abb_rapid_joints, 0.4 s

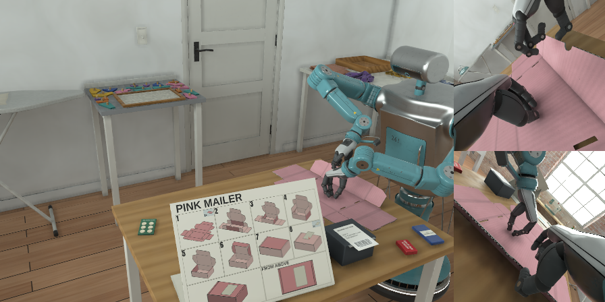R joints 130 19 -123 132 38 -75 121, 500 -43 56, 24 4 -97, 96 16 24, 27, tips 15 18 106, 16 76 107, 6 43 74. L joints 82 21 -60 77 82 -71 -34, 601 37 18, 1 -1 -100, -18 98 -1, 7, tips 15 -36 124, 21 -58 125, 4 -58 125. Torso joints 152. Base. Camera 1658 997 801, -47 -78 -41, -86 51 1
T_ROB_R: MoveAbsJ [130.1,18.7,-123.1,132.1,38.4,-74.5,120.7], vmax, fine, tool0;
T_ROB_R: g_MoveTo 27.3;
T_ROB_R: Set_thumb [15.4,17.5,106.3];
T_ROB_R: Set_index [16.3,76.4,107.5];
T_ROB_R: Set_middle [5.8,43.4,74.0];
T_ROB_L: MoveAbsJ [81.7,21.1,-60.0,77.4,82.3,-71.5,-34.0], vmax, fine, tool0;
T_ROB_L: g_MoveTo 7.2;
T_ROB_L: Set_thumb [14.6,-35.7,124.2];
T_ROB_L: Set_index [21.5,-57.8,125.4];
T_ROB_L: Set_middle [3.9,-57.9,125.5];
Set_torso [151.6];
Set_base [0.0,0.0,0.0];

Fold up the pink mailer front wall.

T_ROB_R: MoveAbsJ [132.2,19.6,-122.5,122.1,46.5,-64.6,110.8], vmax, fine, tool0;
T_ROB_R: g_MoveTo 24.5;
T_ROB_R: Set_thumb [15.4,19.5,104.3];
T_ROB_R: Set_index [15.5,76.8,108.0];
T_ROB_R: Set_middle [5.8,43.4,74.2];
T_ROB_L: MoveAbsJ [81.2,21.4,-60.2,77.8,82.2,-71.4,-33.9], vmax, fine, tool0;
T_ROB_L: g_MoveTo 11.8;
T_ROB_L: Set_thumb [20.1,-30.9,125.3];
T_ROB_L: Set_index [20.8,-58.3,125.6];
T_ROB_L: Set_middle [3.8,-58.4,125.6];
Set_torso [148.1];
Set_base [0.1,0.0,0.0];
